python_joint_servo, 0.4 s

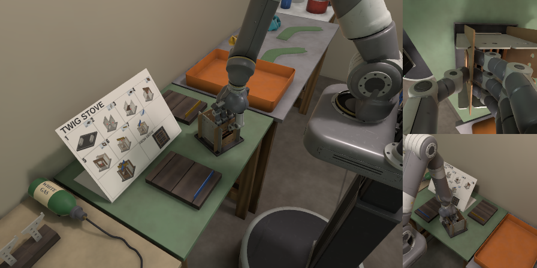R joints -5 29 -1 137 -19 9 42, 444 18 114, 11 -4 -99, 92 -38 12, 0, tips 0 -11 175, 30 8 179, 0 9 178, -30 10 177. Torso joints 896. Base. Camera 118 760 810, 38 -63 -68, -86 -51 -1
arm.servo_j([-0.092, 0.505, -0.012, 2.397, -0.338, 0.156, 0.728])
arm.gripper.move(0.000)
arm.move_thumb(0.000, -0.011, 0.175)
arm.move_index(0.030, 0.008, 0.179)
arm.move_middle(0.000, 0.009, 0.178)
arm.move_ring(-0.030, 0.010, 0.177)
torso.move(0.896)
base.move(0.000, 0.000, 0.000)

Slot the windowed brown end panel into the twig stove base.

arm.servo_j([-0.082, 0.483, -0.001, 2.401, -0.340, 0.179, 0.716])
arm.gripper.move(0.004)
arm.move_thumb(0.000, -0.016, 0.176)
arm.move_index(0.030, 0.013, 0.179)
arm.move_middle(0.000, 0.013, 0.178)
arm.move_ring(-0.030, 0.014, 0.178)
